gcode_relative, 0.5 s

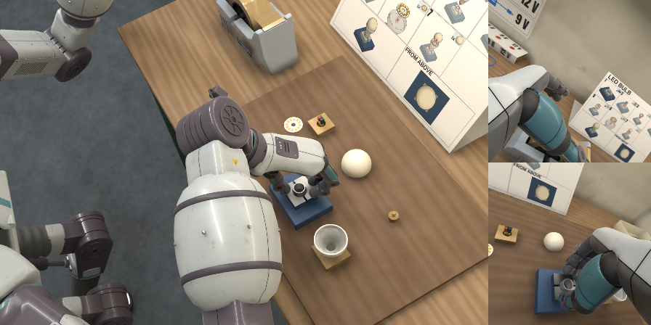R 625 -217 67, 0 0 -100, 94 -35 0, 31, tips 21 32 153, 33 83 155, 9 84 155. L 680 257 223, 50 -77 -40, -81 -58 10, 119, tips 21 13 152, 30 -130 154, 6 -130 154. Camera 460 -693 957, 9 53 -84, 92 -37 -14

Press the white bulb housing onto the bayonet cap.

T1 G91 G1 X-0.4 Y-10.0 Z19.2 A0.0 B0.0 C2.0 S45.9
T1 M100 (thumb) -0.1 -9.2 0.0
T1 M100 (index) 0.0 9.5 0.0
T1 M100 (middle) 0.0 8.9 -0.6
